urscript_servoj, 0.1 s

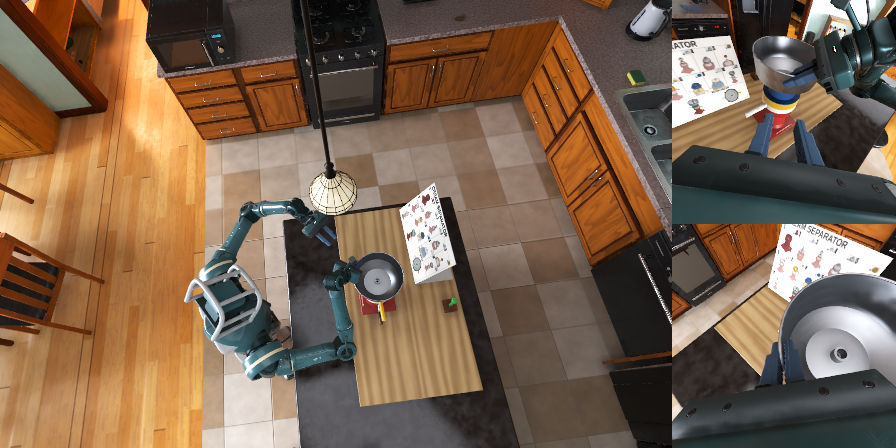R joints 77 22 -43 101 -133 99 24, 573 -88 1290, 69 22 -69, 43 -89 14, 5. L joints 84 38 -52 93 -75 67 -18, 531 56 1333, 27 -82 -50, -95 -31 0, 29. Torso joints 508. Base. Camera 302 -528 2900, 17 37 -91, 84 -54 -7
servoj([1.3392, 0.3854, -0.7427, 1.7549, -2.3133, 1.7330, 0.4262]) # right
rq_move(242) # right
servoj([1.4632, 0.6697, -0.9049, 1.6173, -1.3101, 1.1695, -0.3190]) # left
rq_move(187) # left
set_torso([0.508])
set_base([0.000, 0.000, 0.0000])

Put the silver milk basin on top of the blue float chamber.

servoj([1.3263, 0.3915, -0.7514, 1.7682, -2.3245, 1.7257, 0.4289]) # right
rq_move(254) # right
servoj([1.4629, 0.6709, -0.9046, 1.6191, -1.3101, 1.1692, -0.3183]) # left
set_base([0.000, 0.000, -0.0001])
